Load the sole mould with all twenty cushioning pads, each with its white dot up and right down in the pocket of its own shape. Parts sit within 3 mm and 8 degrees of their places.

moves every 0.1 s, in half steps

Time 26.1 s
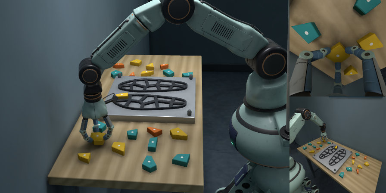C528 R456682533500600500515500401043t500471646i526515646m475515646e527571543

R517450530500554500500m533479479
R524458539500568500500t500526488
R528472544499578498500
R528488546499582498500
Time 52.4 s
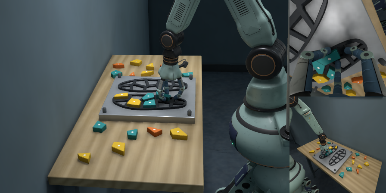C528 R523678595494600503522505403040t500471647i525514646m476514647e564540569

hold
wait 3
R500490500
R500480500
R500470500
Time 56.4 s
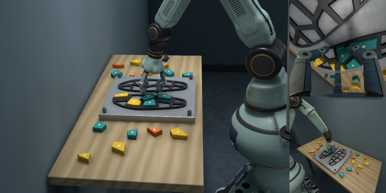C528 R503673602480598503535510407052t500466647i529517646m470517647e560542572

R485478506
R485476506
R491486505
R496496501
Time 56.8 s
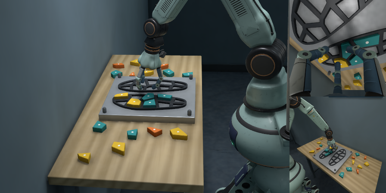C528 R500669604480598503535510407052t500466647i529517646m470517647e561542571

R500500500
hold
R499500498t500501499m502499499
R496500487500502500500t500501500i499500501m501500500
R491500469499502498500t500501500i499500500m501500500
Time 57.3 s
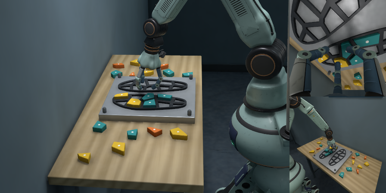C528 R500669603480598503535510407051t500466646i529517646m471516647e561541571

R483500442499504496500
R475500416498504494500
R469500394498506492500
R465498381498506492500
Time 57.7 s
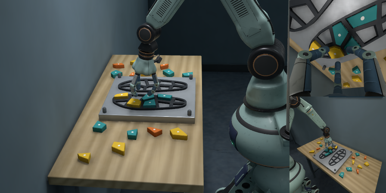C528 R494669585485599503532508406050t500467647i528517646m471517647e559541564

R465500375497506490500
R465500375497508490500
R463504375498508492500
R463508373498508492500
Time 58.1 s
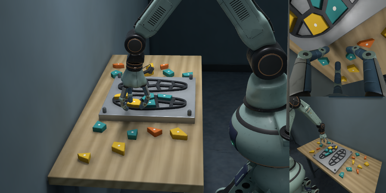C528 R486669558491600503527505404050t500467647i528517646m471517647e553544554

R463522373495506491500
R463534375495506491500
R467544389496506493500
R472546404496506495500
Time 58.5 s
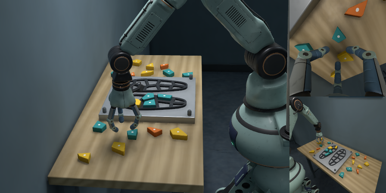C528 R479675532498600501523502403050t500467647i528517646m472517647e542553543

R480538433497504497500
R488528460498502499500
R494516481
hold
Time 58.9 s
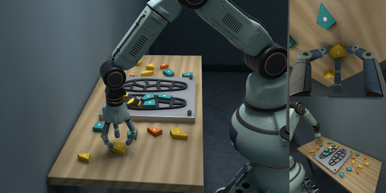C528 R476682522500600500521500402050t500467647i528517646m472517647e537559538

hold
hold
hold
R501508502
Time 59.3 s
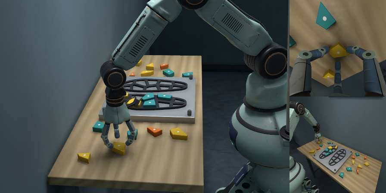C528 R476682522500600500521500402050t500467647i528517646m472517647e537559538

R501514502
R501518502499502498500
R500516500t500505500i496497500m504497500
R500512500500500500500
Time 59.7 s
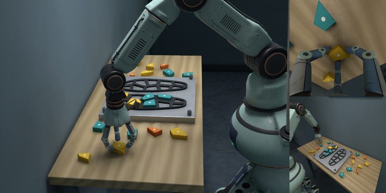C528 R476685522501600500520500402050t500467647i528517646m472517647e535561538

R500506500t500505500m505497500
Rt500505500i496498500m505497500
Rt500505498i494496498m507496497
Rt500516493i479488490m521488489
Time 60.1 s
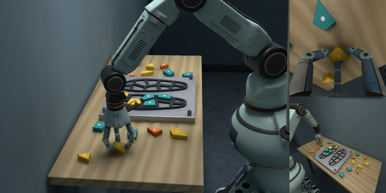C528 R476686522500600500520500402038t500473647i524514647m476514647e535561538

Rt500526486i467481479m533481478
R501498502500502500500t500521490i473486485m527484484
R503488510500508500500t500520491i475487486m526485485
R504474522500518500500m526484485
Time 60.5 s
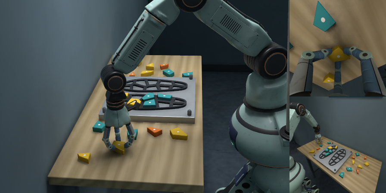C528 R476685523500600500518500402035t500475645i522512646m477513646e536560538

R506456542500538500500
R508446562500556500500
R511448580500568500500t500521490i473486484m528483483
R512456590500576500500t500524488i470484480m531481479
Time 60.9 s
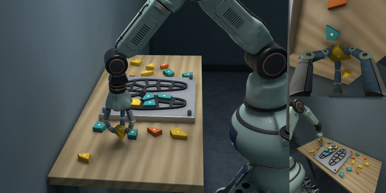C528 R478675535500600499480499402035t500475645i522512646m477513646e542553545

R513474592499582498500t500527486i467483477m534479476
R513490592499584498500t500528485i465482476m536479474
R513500592500582500500i466482476
R511500595502582499500
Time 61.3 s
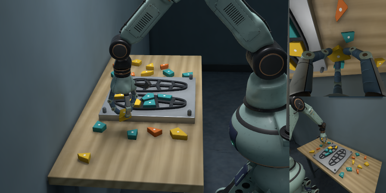C528 R481671555499600498426498432034t500475645i521512645m477513646e546550554

R513500592501580498500
R513500594500582500500
R513500594500582500500
R513500592502582499500
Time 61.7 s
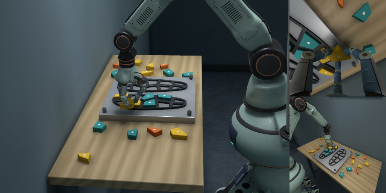C528 R483671573499600498402499480034t500476645i521512645m477513646e547549563

R512502590502580499500
R513500592500582500500
R513500592500582500500
R513500592501580498500
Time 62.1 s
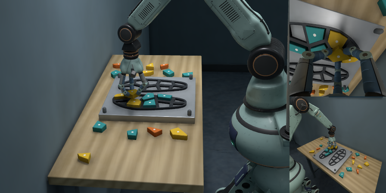C528 R487671596499600499412499547034t500476645i521512645m477513646e548550571

R513500594501582498500
R512502590502580499500i465483476m535478474
R510510583502574499500
R508516571500562500500
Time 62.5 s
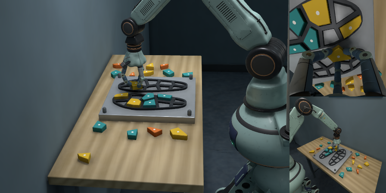C528 R490672615499600499453500588034t500476645i521512645m477513646e547554580

R506518550500544500500
R505516530502526501500
R502510514502512501500t500525487i468484479m534480476
Rt500519492i475488486m527483484
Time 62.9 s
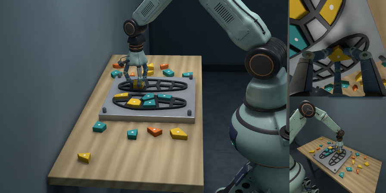C528 R491675623499600500475500597034t500475645i521512645m477513646e547557585

Ri475489486
hold
Rt500518492i477490488m525485486
R499504498502500501500t500516493i480491490m522487488
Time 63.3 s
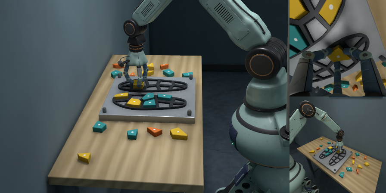C528 R491675623499600500475500597035t500475646i521512645m477512646e547557584

R498508499504500501500t500514495i482493492m520488490
R498508499t500513495i483493493m519489491
R498510501t500509497i488495495m514492494
R500510500t500503499i496498499m505497499
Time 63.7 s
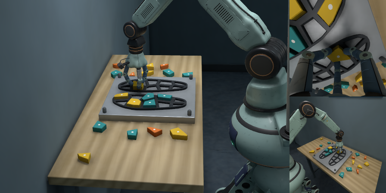C528 R490677623498600502475498597035t500474646i521513646m476512646e546557584

R500508500t500499500i501500500m499500500
Rt500497500i502501500m498501500
Ri502501499m498501499
hold
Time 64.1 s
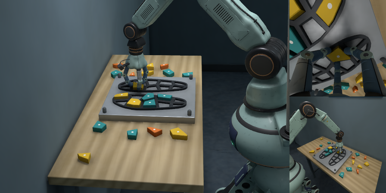C528 R490678623498600502475498597041t500471646i523514646m474514646e545558584

Ri501501500
Rt500499500i502501501
Rt500498500i503501501m499501501
Ri503501501
R502490499
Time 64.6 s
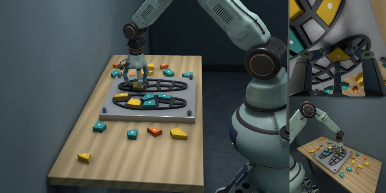C528 R490678623498600502475498597046t500469646i527515646m472515647e545558584

R499480498500498500500t500499500m500501500
R497476488500496500500i501501500
R490480474500492500500t500504501i496498500m505498500
R480488445499484498500t500504501
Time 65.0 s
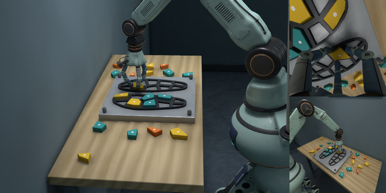C528 R489673619498600502470498595043t500471647i526515647m474515647e547555582

R472496421498478499500t500504500i496498500
R464500400498474501500t500508498i491495497m510494497
R461500388500470500500t500501500i499500500m501499500
R460500385500468500500
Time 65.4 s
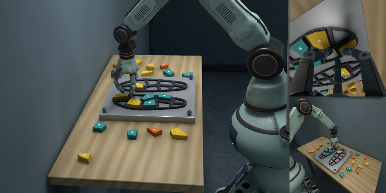C528 R482673600498600501454498589029t500477646i520511645m481511645e544554573

R457500381498466499500i503502501
R457500383498466499500t500499500
R457502381498466501500
R457500383498468501500
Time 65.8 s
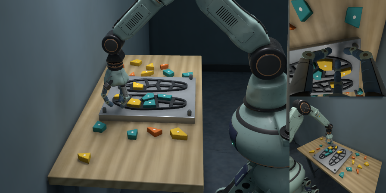C528 R471673571499600500431499572036t500474647i522513646m478513647e540556562

R457500383498468501500
R459500383498468501500
R459500383500468500500
R457500383500466500500
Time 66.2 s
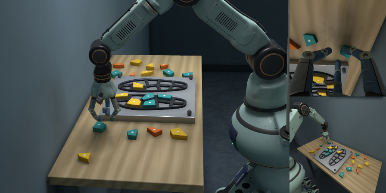C528 R462673546499600501415499553036t500474647i522513646m478513647e535560551

R457502381498466499500
R457506383498468499500
R458514387498468501500
R463526394498470501500
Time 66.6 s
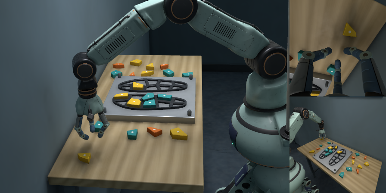C528 R453675521500600500405500531036t500474646i522513646m478513647e528570539

R467534410498476501500
R477534436500484500500
R487526462501490502500
R493514483499494502500
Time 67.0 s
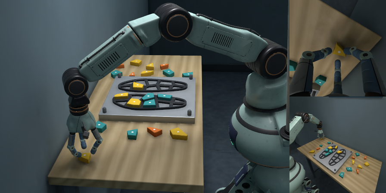C528 R448682509500600500402500520036t500474646i522513646m478513647e524581531

hold
hold
hold
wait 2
R500508500
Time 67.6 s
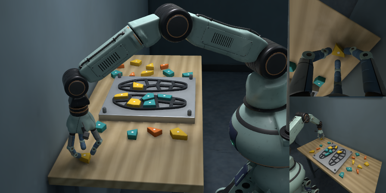C528 R448682509500600499402500520036t500474646i522513646m478513647e523581531

R501516502502500499500
R499518502
R500516500t500505500i497498500m504498500
R500512500
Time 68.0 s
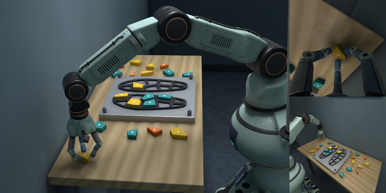C528 R448685509500600500402500520034t500475647i522513646m478512647e523583530

R500506500t500505500i497498500m505498500
R500502500t500505500i496498500m505497500
Ri496498500
Rt500501500i500499500m501499500
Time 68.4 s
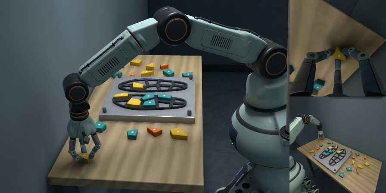C528 R448686509500600500402500520025t500480647i519511647m483510647e522584530

Rt500511495i486492493m515491492
R501498502t500521488i474485483m527484481
R504488513t500524486i471483480m530483478
R507472531m529484479
R515456558t500524485i469482477m531483476
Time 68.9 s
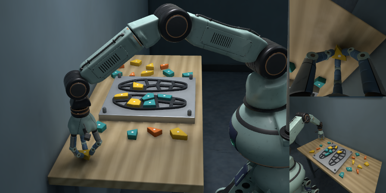C528 R449683512500600500402500520021t500483645i518510646m485509646e523580532

R521446586500498500500t500525484i467481475m533482474
R528446609t500526484i467481474m533481473
R532454622499496498500t500526484i465480473m534480472
R531472628i465480472m535480471
